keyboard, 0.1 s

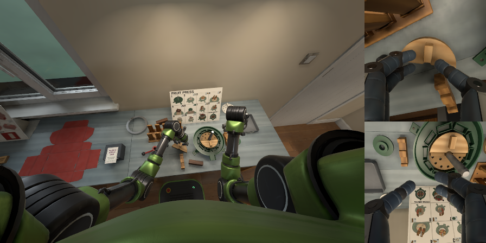R 295 680 357, -8 99 13, -97 -5 -23, 29, tips 0 -24 145, 12 22 146, -12 23 147. L -14 874 334, -8 100 4, 92 9 -39, 28, tips 0 23 145, 12 -22 146, -12 -22 147. Base. Head -6 59. Camera 950, 0 86 51, 100 0 0

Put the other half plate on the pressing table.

R> a17 f12 s7 k1 e1 L> a14 r18 s1 q3
